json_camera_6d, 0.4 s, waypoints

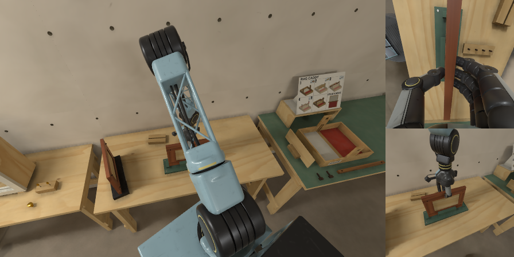R -26 99 1182, -2 62 78, -22 -77 60, 13, tips 0 -21 176, 30 16 178, 0 15 178, -30 15 178. Camera 1178, 0 -67 -74
{"arm": {"position": [-0.026, 0.099, 1.182], "rotation": [-0.976, 0.157, -0.152, -0.218, -0.768, 0.602], "gripper": 0.013, "thumb": [0.000, -0.021, 0.176], "index": [0.030, 0.016, 0.178], "middle": [0.000, 0.015, 0.178], "ring": [-0.030, 0.015, 0.178]}}

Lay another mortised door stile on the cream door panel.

{"arm": {"position": [-0.026, 0.100, 1.183], "rotation": [-0.976, 0.157, -0.153, -0.218, -0.769, 0.601], "gripper": 0.013, "thumb": [0.000, -0.022, 0.176], "index": [0.030, 0.017, 0.178], "middle": [0.000, 0.016, 0.178], "ring": [-0.030, 0.016, 0.178]}}
